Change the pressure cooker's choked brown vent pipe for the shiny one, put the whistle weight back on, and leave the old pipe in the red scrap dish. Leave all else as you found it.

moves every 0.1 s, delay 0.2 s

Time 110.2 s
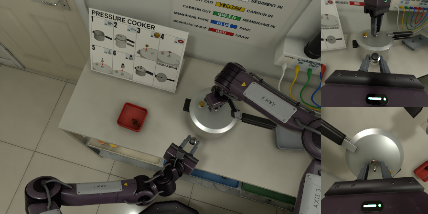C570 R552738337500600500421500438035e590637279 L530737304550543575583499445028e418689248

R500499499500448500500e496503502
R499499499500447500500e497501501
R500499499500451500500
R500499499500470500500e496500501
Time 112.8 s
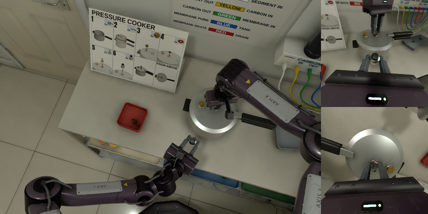C570 R552738337500600500400500500024e593645279 L530737303550543575583499445028e418689248

R500499499500552500500e497501501
R500499499500553499500e494498502
R500499499500553499500e495500502
R500499499500553500500e495502502
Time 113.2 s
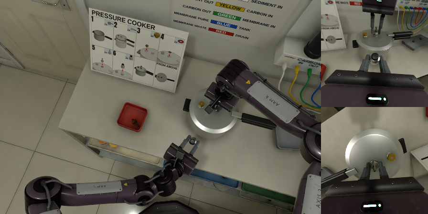C570 R552738337499600500431500572024e593645279 L530737304550543575583499445028e418689248

R500499498500553500500e497501501
R500499498500552500500e497500501
R500499498500552500500
R500499498500553500500e494500502
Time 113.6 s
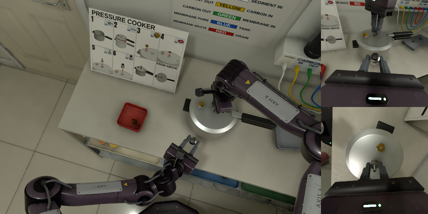C570 R552738337500600500505500600024e593645279 L530737304550543575583499445028e418689248

R500499498500553500500
R500499498500552500500e494500502
R500499498500552500500
R500500498500552500500e495502502
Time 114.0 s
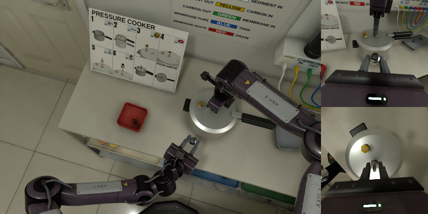C570 R552738337500600500575500566024e593645279 L530737304550543575583499445028e418689248

R500500498500553500500
R500500498500549500500
R500500498500530500500
R500499498500511500500
